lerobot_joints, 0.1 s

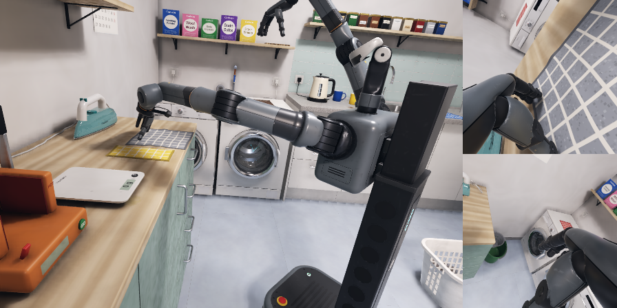R joints 141 42 -84 35 -79 103 -155, 533 -54 1361, 0 0 -100, 100 0 0, 96, tips 17 -13 122, 29 106 124, 6 107 125, -18 107 121. L joints 90 64 -93 51 121 -44 -47, 774 434 916, 25 24 -94, -78 62 -5, 96, tips 17 10 122, 29 -102 125, 6 -105 125, -18 -105 121. Torso joints 503. Camera -252 971 1282, 63 -68 -36, -71 -70 9
{"right_j1.pos": 141.4, "right_j2.pos": 42.0, "right_j3.pos": -83.9, "right_j4.pos": 35.3, "right_j5.pos": -78.7, "right_j6.pos": 103.4, "right_j7.pos": -155.1, "right_grip.pos": 100, "right_thumb_x.pos": 16.8, "right_thumb_y.pos": -12.7, "right_thumb_z.pos": 121.9, "right_index_x.pos": 29.1, "right_index_y.pos": 105.9, "right_index_z.pos": 123.5, "right_middle_x.pos": 5.6, "right_middle_y.pos": 107.0, "right_middle_z.pos": 124.6, "right_ring_x.pos": -18.0, "right_ring_y.pos": 106.8, "right_ring_z.pos": 121.1, "left_j1.pos": 90.1, "left_j2.pos": 64.1, "left_j3.pos": -92.7, "left_j4.pos": 51.2, "left_j5.pos": 121.0, "left_j6.pos": -44.2, "left_j7.pos": -46.9, "left_grip.pos": 100, "left_thumb_x.pos": 16.9, "left_thumb_y.pos": 10.4, "left_thumb_z.pos": 121.5, "left_index_x.pos": 28.7, "left_index_y.pos": -102.1, "left_index_z.pos": 124.7, "left_middle_x.pos": 5.6, "left_middle_y.pos": -104.9, "left_middle_z.pos": 124.8, "left_ring_x.pos": -17.8, "left_ring_y.pos": -105.2, "left_ring_z.pos": 121.4, "t1.pos": 502.7}

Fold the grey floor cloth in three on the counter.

{"right_j1.pos": 141.2, "right_j2.pos": 42.1, "right_j3.pos": -83.9, "right_j4.pos": 35.7, "right_j5.pos": -78.7, "right_j6.pos": 103.3, "right_j7.pos": -154.9, "right_grip.pos": 100, "right_thumb_x.pos": 16.8, "right_thumb_y.pos": -12.7, "right_thumb_z.pos": 121.9, "right_index_x.pos": 29.1, "right_index_y.pos": 105.9, "right_index_z.pos": 123.5, "right_middle_x.pos": 5.6, "right_middle_y.pos": 107.0, "right_middle_z.pos": 124.6, "right_ring_x.pos": -18.0, "right_ring_y.pos": 106.8, "right_ring_z.pos": 121.1, "left_j1.pos": 91.2, "left_j2.pos": 63.8, "left_j3.pos": -94.8, "left_j4.pos": 50.7, "left_j5.pos": 123.0, "left_j6.pos": -44.0, "left_j7.pos": -47.6, "left_grip.pos": 100, "left_thumb_x.pos": 16.9, "left_thumb_y.pos": 15.4, "left_thumb_z.pos": 119.5, "left_index_x.pos": 29.1, "left_index_y.pos": -105.3, "left_index_z.pos": 123.4, "left_middle_x.pos": 5.6, "left_middle_y.pos": -104.6, "left_middle_z.pos": 124.7, "left_ring_x.pos": -17.5, "left_ring_y.pos": -105.3, "left_ring_z.pos": 121.4, "t1.pos": 503.9}
